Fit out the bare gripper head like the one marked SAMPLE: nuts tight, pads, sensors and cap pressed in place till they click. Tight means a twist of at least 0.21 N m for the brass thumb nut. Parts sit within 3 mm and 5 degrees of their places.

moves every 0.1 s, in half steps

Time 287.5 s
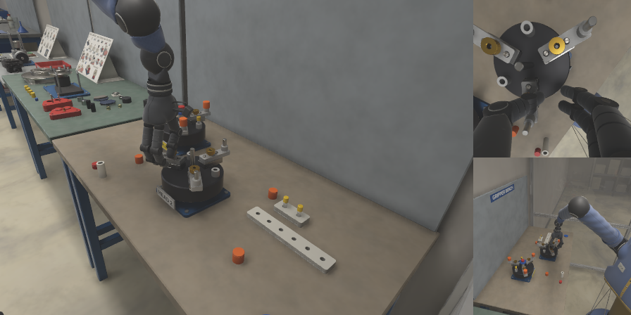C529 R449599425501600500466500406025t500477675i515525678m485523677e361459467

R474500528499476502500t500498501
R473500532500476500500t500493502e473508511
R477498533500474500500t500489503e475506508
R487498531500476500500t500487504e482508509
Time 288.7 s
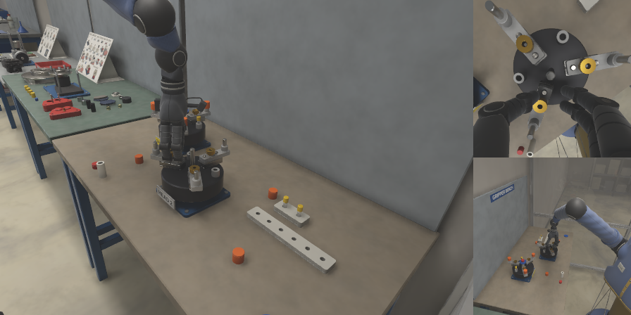C529 R457600430500600500495500400036t500467678i515525678m485526678e364462469

R497496461t500513497
R478496464t500510497e507496495
R468496486t500501500
R461498509t500497501
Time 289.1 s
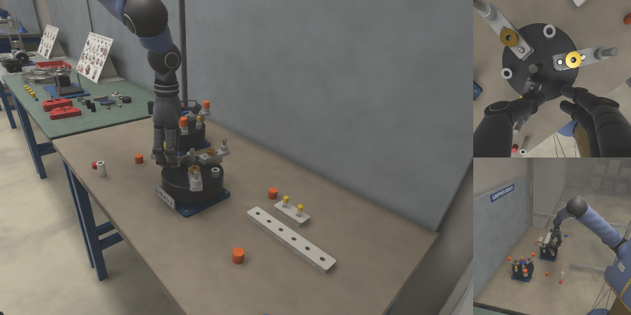C529 R452600425500600500495500400025t500478675i515525678m485526678e364461467

R459498521t500495501
R458498528t500492502
R464500530t500489504
R476500535t500486504
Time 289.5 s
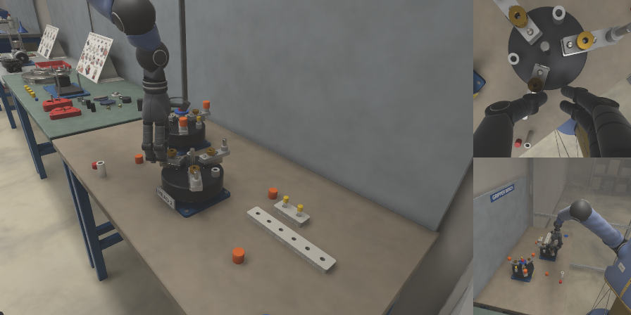C529 R445600430501600500495500400026t500477675i515525678m485526678e355462470

R497498534t500487504
R515498531t500496501e511502499
R526498509t500502500
R533496489t500504499
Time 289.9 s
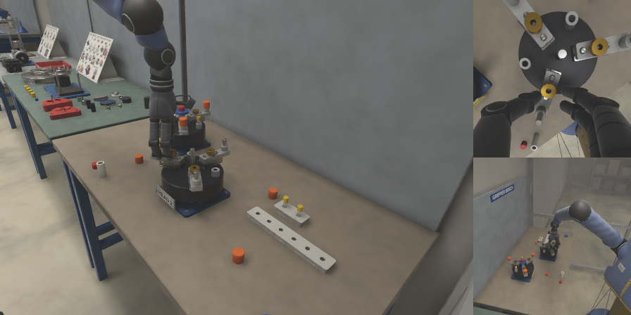C529 R449600435500600499495499400034t500469678i515525678m485526678e355462470

R535496477
R536496473t500506498
R531498466t500510498
R519498461t500513497
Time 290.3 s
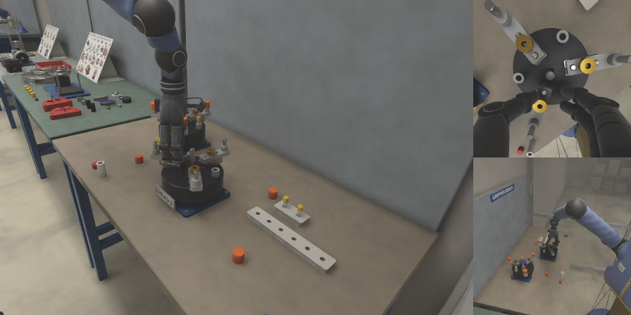C529 R457600430500600500495500400037t500466678i515525678m485526678e364462469

R497496461t500514497
R477496465e507496495
R466496487t500500501
R462498507t500496501
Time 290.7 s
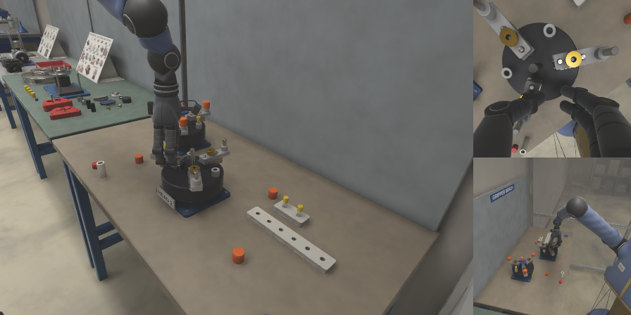C529 R452600425500600500495500400025t500478675i515525678m485526678e364461468

R461498522
R458498528t500493502
R464500530t500489503
R476500535t500486504
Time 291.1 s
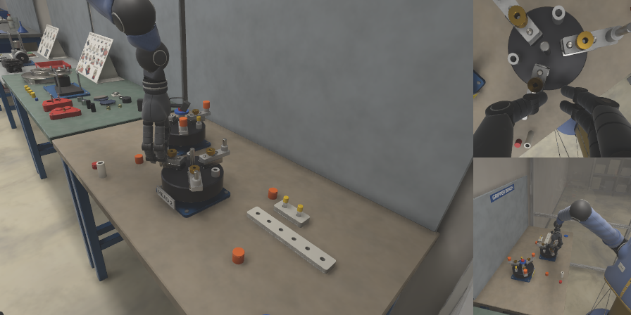C529 R446600429501600500495500400023t500480674i515525678m485526678e355462470

R498498537t500487503
R515498531t500495501e510502501
R526498509t500502500
R533496489t500504499
